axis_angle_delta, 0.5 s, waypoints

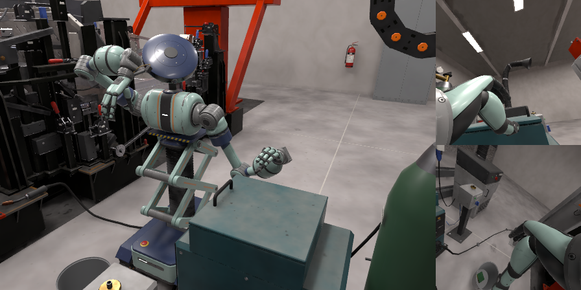R 450 47 1030, 0 0 -100, 100 0 0, 96, tips 15 -12 123, 21 106 124, 4 106 125, -13 107 122. L 277 559 845, 90 -27 -34, -41 -26 -88, 51, tips 15 -14 125, 21 -80 125, 4 -80 125, -12 -80 121. Camera 1276 902 1351, -82 -43 -37, -46 89 1

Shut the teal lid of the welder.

right position: 0.0 0.0 0.0; rotation: 0.32 -0.94 0.09 0.1
left position: -6.1 0.7 3.6; rotation: -0.10 -0.10 -0.99 0.1; gripper: 5.1; thumb: 0.0 0.0 0.0; index: 0.0 0.0 0.0; middle: 0.0 0.0 0.0; ring: 0.0 0.0 0.0
